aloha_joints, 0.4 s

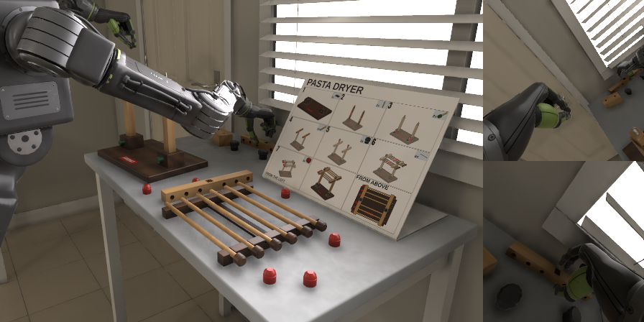R joints 58 19 -59 63 10 -58 60, 711 -165 50, 28 -6 -96, 94 -20 29, 39, tips 15 20 124, 24 74 126, 6 74 125, -10 40 66, -21 39 60. L joints 86 70 -63 124 -115 59 -140, 501 220 337, 40 -14 -91, -85 31 -42, 0, tips 16 -44 124, 21 -52 126, 6 -45 63, -10 -43 56, -22 -42 51. Torso joints 470. Base. Camera -296 -926 401, 72 61 -33, 65 -76 0
[1.501, 1.214, -1.103, 2.165, -2.012, 1.035, -2.443, 0.00, 0.016, -0.044, 0.124, 0.021, -0.052, 0.126, 0.006, -0.045, 0.063, -0.010, -0.043, 0.056, -0.022, -0.042, 0.051, 1.007, 0.327, -1.033, 1.097, 0.175, -1.004, 1.055, 0.40, 0.015, 0.020, 0.124, 0.024, 0.074, 0.126, 0.006, 0.074, 0.125, -0.010, 0.040, 0.066, -0.021, 0.039, 0.060, 0.470, 0.000, 0.000, 0.000]

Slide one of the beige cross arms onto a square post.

[1.500, 1.214, -1.103, 2.163, -2.013, 1.033, -2.444, 0.00, 0.017, -0.061, 0.117, 0.019, -0.036, 0.118, 0.006, -0.044, 0.063, -0.010, -0.043, 0.056, -0.021, -0.041, 0.051, 1.012, 0.308, -1.035, 1.045, 0.171, -0.971, 1.051, 0.41, 0.015, 0.019, 0.124, 0.024, 0.074, 0.126, 0.006, 0.074, 0.125, -0.010, 0.040, 0.065, -0.021, 0.040, 0.060, 0.470, 0.000, 0.000, 0.000]
